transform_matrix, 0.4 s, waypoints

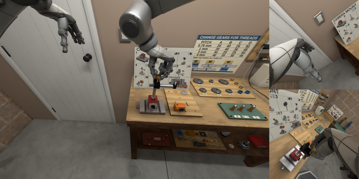R 527 -78 245, 0 0 -100, 24 -97 0, 11, tips 16 36 134, 26 61 135, 6 66 135, -11 46 60. L 586 293 354, 0 0 -100, -100 0 0, 104, tips 9 10 133, 25 -112 135, 7 -113 135, -11 -113 131. Base. Camera 141 6 485, 77 4 -64, 5 -100 0
right matrix: 0.971 0.239 -0.001 0.527 0.239 -0.971 0.000 -0.078 -0.001 0.000 -1.000 0.245; gripper: 0.011; thumb: 0.016 0.036 0.134; index: 0.026 0.061 0.135; middle: 0.006 0.066 0.135; ring: -0.011 0.046 0.060
left matrix: 0.000 -1.000 -0.002 0.586 -1.000 0.000 -0.001 0.293 0.001 0.002 -1.000 0.354; gripper: 0.104; thumb: 0.009 0.010 0.133; index: 0.025 -0.112 0.135; middle: 0.007 -0.113 0.135; ring: -0.011 -0.113 0.131
base: 0.000 0.000 0.000

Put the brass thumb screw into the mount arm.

right matrix: 0.971 0.241 -0.001 0.529 0.241 -0.971 0.001 -0.078 -0.001 -0.001 -1.000 0.239; gripper: 0.001; thumb: 0.013 0.046 0.131; index: 0.025 0.057 0.133; middle: 0.006 0.059 0.132
